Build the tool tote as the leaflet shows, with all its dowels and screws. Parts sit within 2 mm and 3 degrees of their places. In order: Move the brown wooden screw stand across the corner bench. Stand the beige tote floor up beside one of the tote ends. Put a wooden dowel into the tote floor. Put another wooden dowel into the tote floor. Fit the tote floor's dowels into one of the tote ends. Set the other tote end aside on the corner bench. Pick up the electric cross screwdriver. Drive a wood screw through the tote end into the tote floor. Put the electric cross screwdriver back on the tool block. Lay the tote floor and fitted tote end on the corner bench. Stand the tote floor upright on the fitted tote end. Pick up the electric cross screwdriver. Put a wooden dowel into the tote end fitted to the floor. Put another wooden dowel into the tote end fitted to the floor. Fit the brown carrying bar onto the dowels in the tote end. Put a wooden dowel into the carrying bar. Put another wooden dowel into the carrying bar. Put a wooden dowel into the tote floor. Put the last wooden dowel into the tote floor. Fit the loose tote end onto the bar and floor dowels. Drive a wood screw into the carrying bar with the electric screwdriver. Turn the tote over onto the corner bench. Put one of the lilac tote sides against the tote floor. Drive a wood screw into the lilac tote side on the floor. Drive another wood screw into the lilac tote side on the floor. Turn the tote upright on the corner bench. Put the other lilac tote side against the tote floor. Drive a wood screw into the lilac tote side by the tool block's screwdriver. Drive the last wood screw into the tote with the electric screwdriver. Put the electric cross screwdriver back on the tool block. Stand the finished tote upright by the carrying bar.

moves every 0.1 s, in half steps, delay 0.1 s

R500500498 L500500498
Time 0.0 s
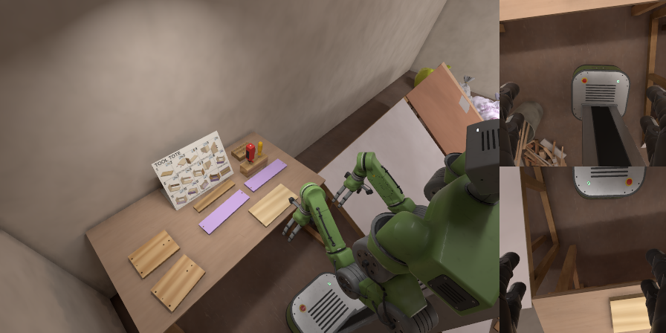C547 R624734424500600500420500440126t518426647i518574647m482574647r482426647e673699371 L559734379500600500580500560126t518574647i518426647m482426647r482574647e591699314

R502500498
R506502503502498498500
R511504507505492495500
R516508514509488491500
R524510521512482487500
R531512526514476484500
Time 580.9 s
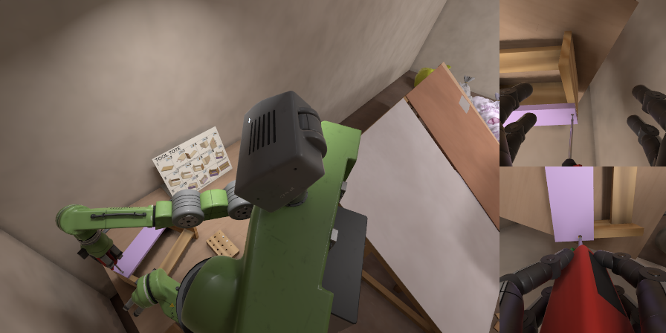C547 R378710330499600495592499461018t521484644i518519646m482516645r482484645e452657351 L412725307458589517456496410104t519559647i518440647m482440647r482559647e504697269

hold
R507526505
hold
R507526505
hold
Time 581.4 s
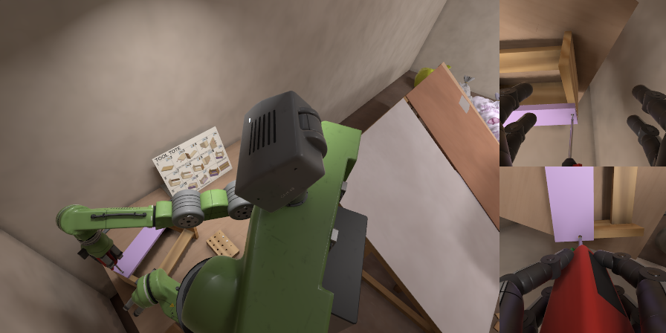C547 R378710330499600495592499462018t521484644i518519646m482516645r482484645e452657351 L412725307458589517456496410104t519559647i518440647m482440647r482559647e504697269

R507526505
hold
R507526505
hold
R509528505
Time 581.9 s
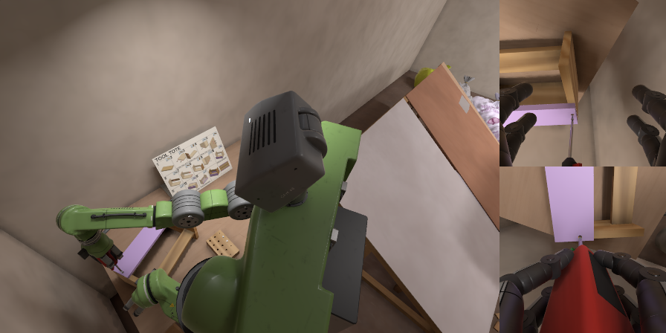C547 R378710330499600495592499462018t521484644i518519646m482516645r482484645e452657351 L412725307458589517456496410104t519559647i518440647m482440647r482559647e504697269

hold
hold
R507528505
hold
R507528505
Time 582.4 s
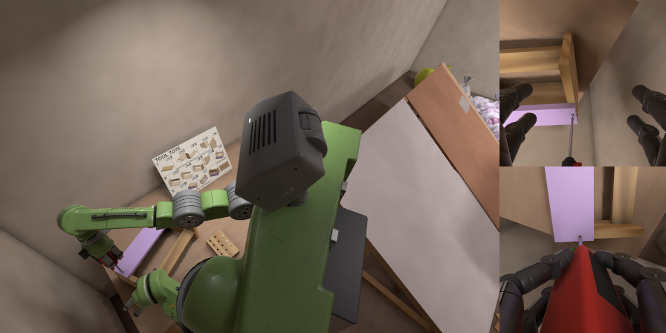C547 R378711330499600495592499462018t521484644i518519646m482516645r482484645e453658351 L412725307458589517456496410104t519559647i518440647m482440647r482559647e504697269

hold
R507528505
hold
R507530505
hold
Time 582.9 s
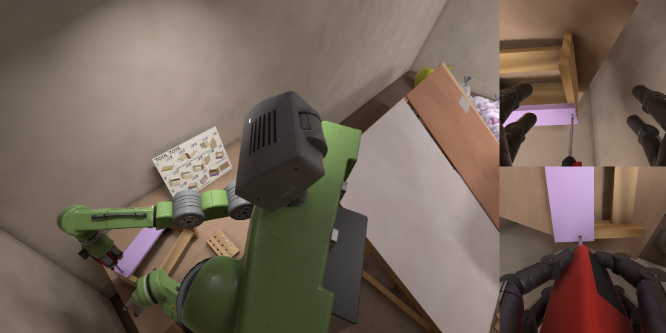C547 R378711330499600495592499462018t521484644i518519646m482516645r482484645e452657351 L412725307458589517456496410104t519559647i518440647m482440647r482559647e504697269

R509530505
hold
hold
R507530505
hold
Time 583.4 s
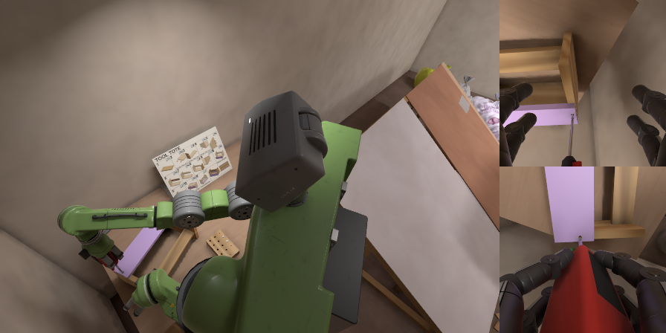C547 R378711330499600495592499462018t521484644i518519646m482516645r482484645e453658351 L412725307458589517456496410104t519559647i518440647m482440647r482559647e504697269

R509530505
R509532505
hold
hold
hold
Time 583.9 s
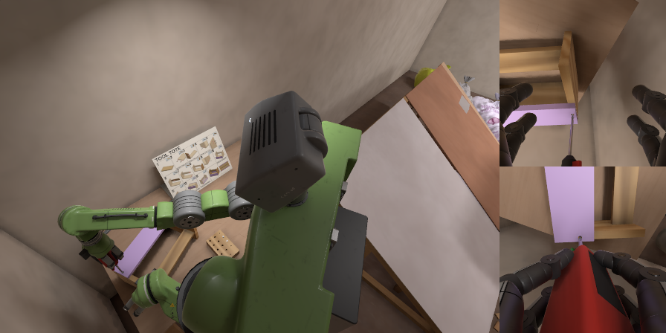C547 R378711330499600495592499462018t521484644i518519646m482516645r482484645e453658351 L412725307458589517456496410104t519559647i518440647m482440647r482559647e504697269

R509532505
hold
R509532505
R507534505
hold
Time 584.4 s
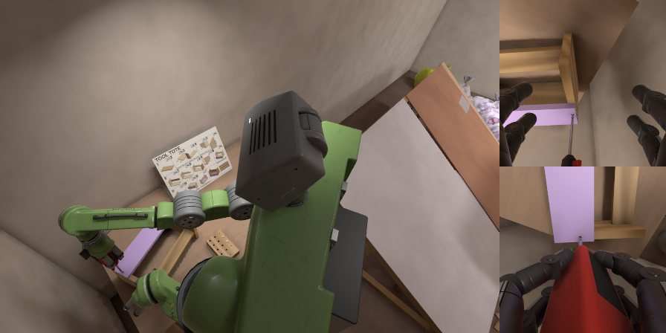C547 R378712330499600495592499462018t521484644i518519646m482516645r482484645e453658351 L412725307458589517456496410104t519559647i518440647m482440647r482559647e504697269

hold
hold
hold
R509532505
hold
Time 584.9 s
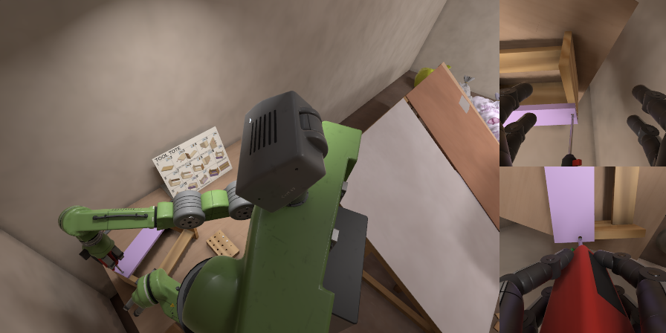C547 R378712330499600495592499462018t521484644i518519646m482516645r482484645e453658351 L412725307458589517456496410104t519559647i518440647m482440647r482559647e504697269

R509534505
hold
R509534507
hold
hold
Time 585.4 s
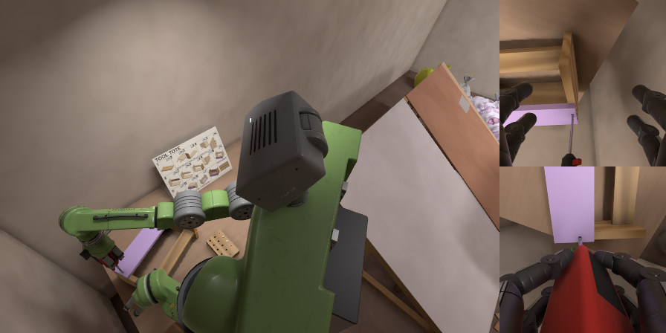C547 R378712330498600495592499462018t521484644i518519646m482516645r482484645e453659351 L412725307458589517456496410104t519559647i518440647m482440647r482559647e504697269

R509536505
hold
hold
hold
R509536505
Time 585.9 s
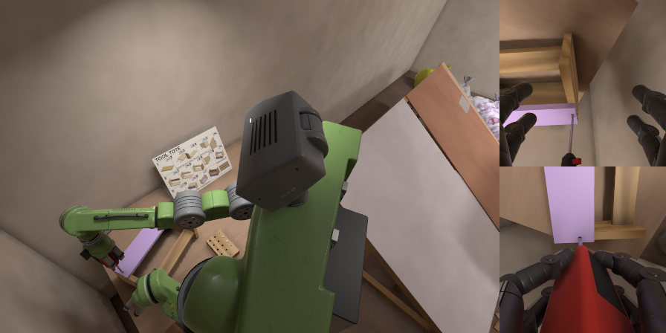C547 R378712330498600495592499462018t521484644i518519646m482516645r482484645e453659351 L412725307458589517456496410104t519559647i518440647m482440647r482559647e504697269

hold
R509538507
hold
hold
R507538505
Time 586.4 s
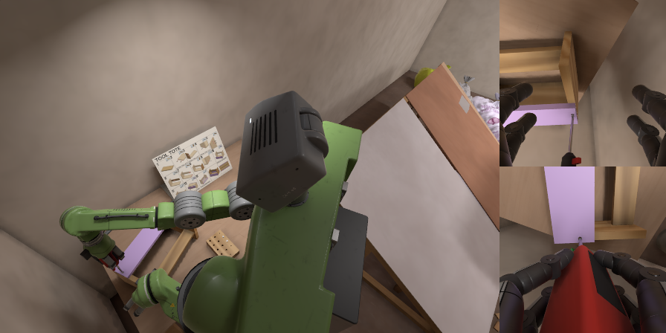C547 R378712330498600494593499462018t521484644i518519646m482516645r482484645e453659351 L412725307458589517456496410104t519559647i518440647m482440647r482559647e504697269

hold
R509538505
R509538507
hold
R509538507
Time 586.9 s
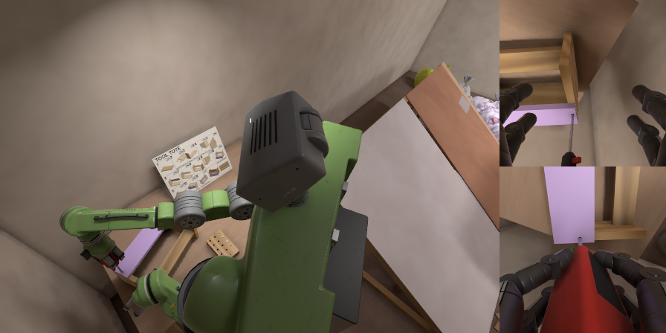C547 R378713330498600495593499462018t521484644i518519646m482516645r482484645e453659351 L412725307458589517456496410104t519559647i518440647m482440647r482559647e504697269

R509540505
hold
hold
R509540507
hold
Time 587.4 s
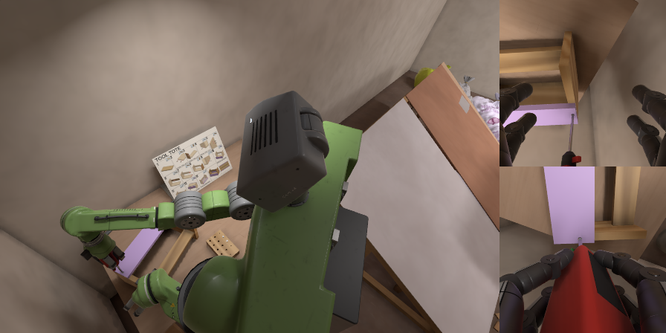C547 R378713330498600495593500462018t521484644i518519646m482516645r482484645e453659351 L412725307458589517456496410104t519559647i518440647m482440647r482559647e504697269

R509540505
R509542505
hold
R509542507
hold
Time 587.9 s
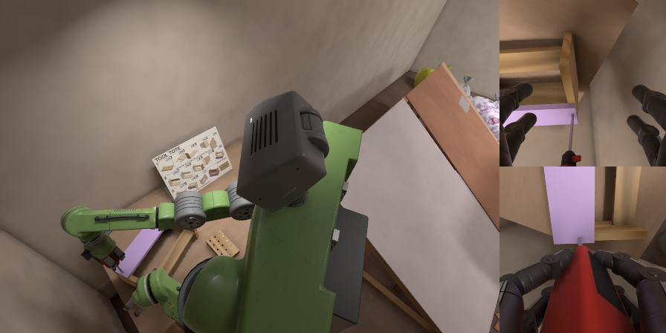C547 R378713330498600495593500462018t521484644i518519646m482516645r482484645e453660351 L412725307458589517456496410104t519559647i518440647m482440647r482559647e504697269

hold
R507542507
hold
R509542505
R509542505
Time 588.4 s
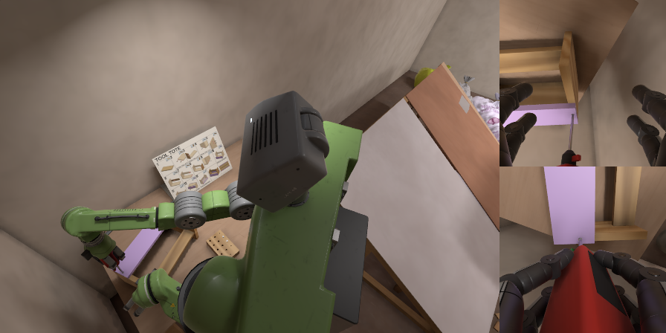C547 R378714330498600494593500463018t521484644i518519646m482516645r482484645e453660351 L412725307457589517456496410104t519559647i518440647m482440647r482559647e504697269

hold
R509544507
hold
hold
hold
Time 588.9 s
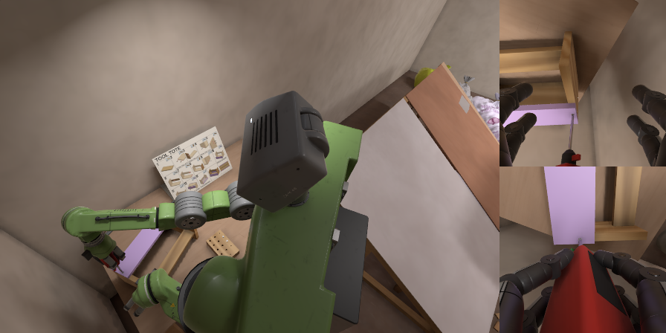C547 R378714330498600494593500463018t521484644i518519646m482516645r482484645e453660351 L412725307457589517456496410104t519559647i518440647m482440647r482559647e504697269

R507546505
hold
hold
R509546507
hold
hold
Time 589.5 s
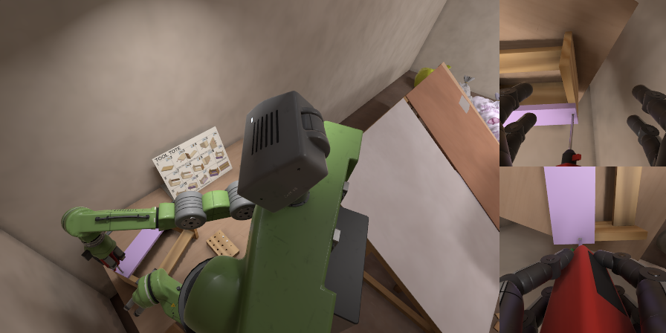C547 R378714330498600495593500463018t521484644i518519646m482516645r482484645e453660351 L412725307457589517456496410104t519559647i518440647m482440647r482559647e504697269

hold
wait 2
R507540505
R505534505
R504520502
R504502502
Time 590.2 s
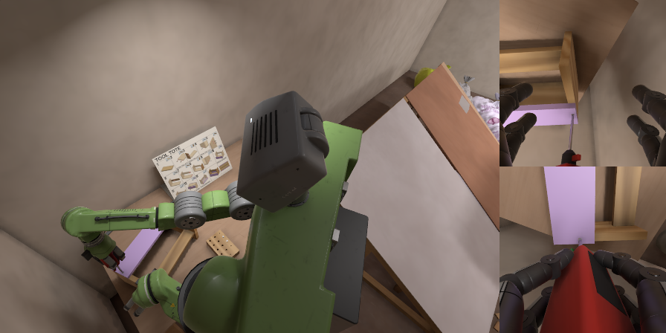C547 R378714330498600495593500463018t521484644i518519646m482516645r482484645e453660351 L412725307458589517456496410104t519559647i518440647m482440647r482559647e504698269

R502478500
R502452500
R504426502500506500500
R509422507500510500500
R514440518500520500500
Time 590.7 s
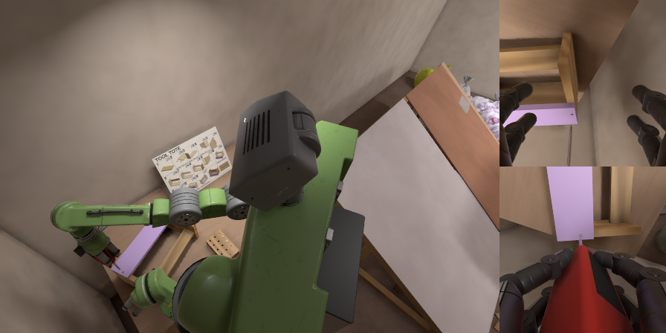C547 R377704331500600495591498459018t521484644i518519646m482516645r482484645e452654351 L411725307458589517456496410104t519559647i518440647m482440647r482559647e504697269

R515462528500532498500
R515486540500544498500
R517500546500554498500e519514524
R520508551500558498500
R522506551500558500500
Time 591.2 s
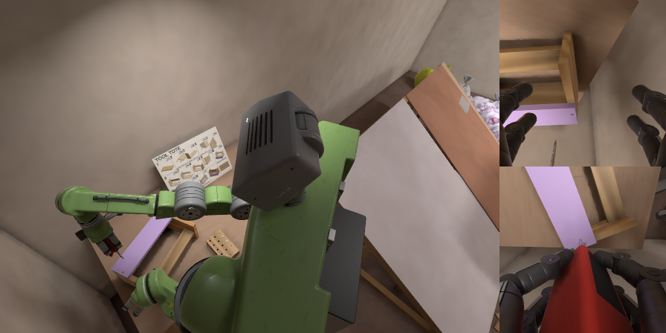C547 R381698339499600495571497429018t521484644i518519646m482516645r482484645e455652355 L411725307458589517456496410104t519559647i518440647m482440647r482559647e504697269

R522504549500556500500
R522506549500556500500
R520506549500556498500
R518506548500556498500
R518506550500558500500
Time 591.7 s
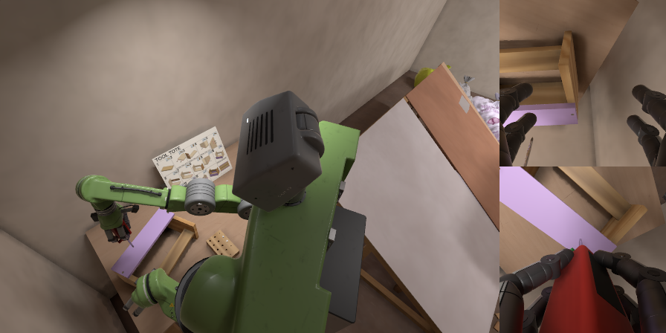C547 R385700352497600496527497404018t521484644i518519646m482516645r482484645e462655361 L411725307458589517456496410104t519559647i518440647m482440647r482559647e505698269

R520506551500558500500
R520506549500556500500
R520504549502556498500
R521504547502556498500e516508518 Le498498500
R520504549500558500500
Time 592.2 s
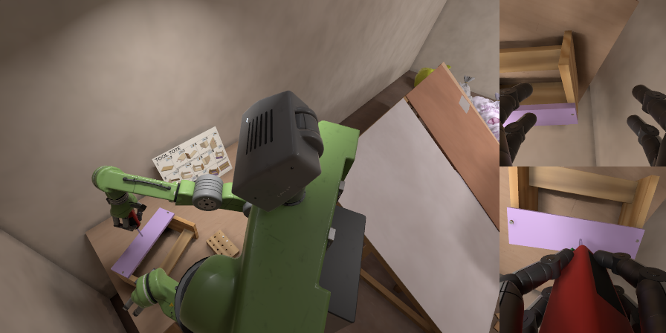C547 R389702363496600498481497402018t521484644i518519646m482516645r482484645e467656366 L411725307458589517456496410104t519559647i518440647m482440647r482559647e504698269

R520508549500556500500
R520508549500556500500
R521506547500556500500
R520504549500558500500
R520506549500556498500
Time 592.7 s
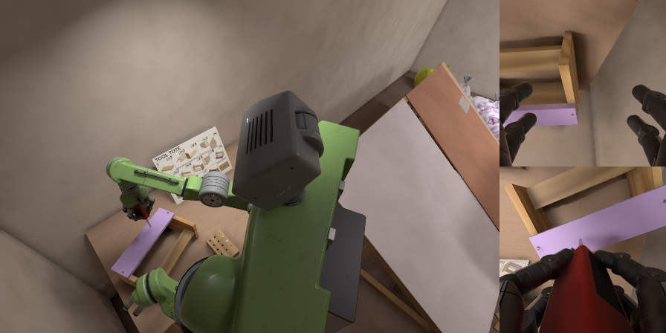C547 R394705377495600501431497428018t521484644i518519646m482516645r482484645e472658371 L411725307458589517456496410104t519559647i518440647m482440647r482559647e505697269

R518506548500556500500e508508517 Le498498500
R518506548502556500500e508514517
R518506548502556500500e508508517
R521506547500558500500e508498517
R519504545500556500500e508494517 Le498502502
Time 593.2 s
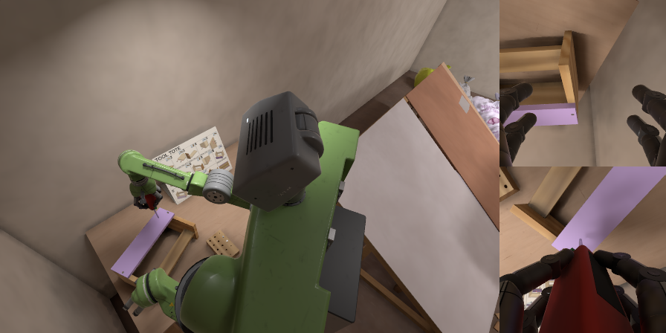C547 R398707390497600503404498471018t521484644i518519646m482516645r482484645e475659375 L411725307458589517456496410104t519559647i518440647m482440647r482559647e505697269

R519504545500554500500e506502517 Le498502502
R517504540500548500500e502512516 Le498500502
R513502530500536500500
R508500519502522500500r500547465
R505498509502510500500
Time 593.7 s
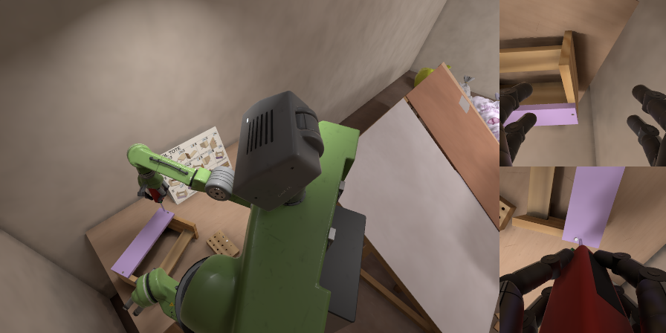C547 R401709400498600504400498510018t521484644i518519646m482516645r482484645e476660379 L411725307458589517456496410104t519559647i518440647m482440647r482559647e505697269

hold
hold
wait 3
R500496498
hold
hold
